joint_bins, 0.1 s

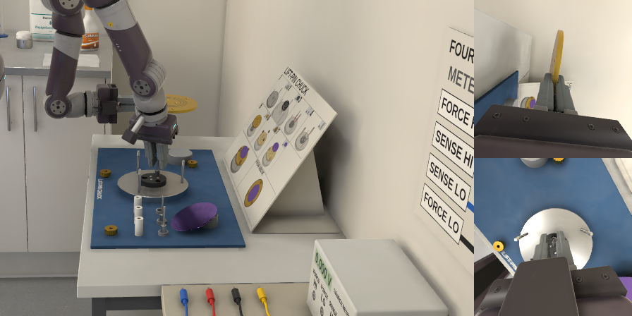R joints -18 37 44 71 47 20 -90, 489 13 71, 15 31 -94, 91 -42 0, 16. L joints 25 41 81 69 -17 -100 -93, 467 310 118, 99 15 -1, 1 0 100, 8. Torso joints 842. Base. Camera 384 -1461 642, 18 92 -35, 98 -16 8

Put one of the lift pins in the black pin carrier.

128 126 127 130 127 129 129 43 128 128 128 128 128 128 128 0 128 128 128 128
